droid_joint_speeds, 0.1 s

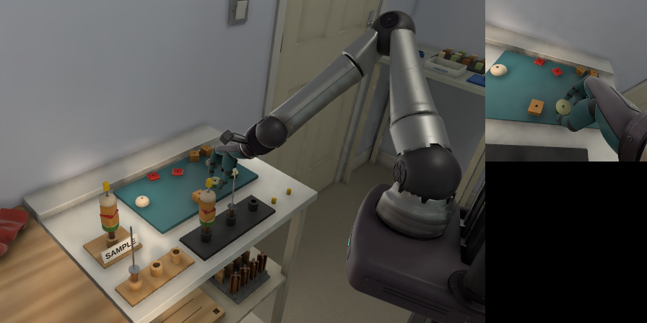R joints 62 60 58 120 -132 40 127, 536 -84 51, 17 25 -95, 83 -56 0, 19, tips 15 22 124, 15 69 125, 7 43 67, -10 40 59, -21 40 53. Torso joints 680. Camera 158 738 710, 29 -78 -55, -91 -40 9

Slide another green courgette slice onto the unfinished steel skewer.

[0.21, -0.63, 0.34, 0.31, 0.58, -0.23, -0.19, 0.95, 0.000, 0.000, 0.000, 0.000, 0.000, 0.000, 0.000, 0.000, 0.000, 0.001, 0.018, -0.004, 0.000, 0.000, 0.000, 0.000]
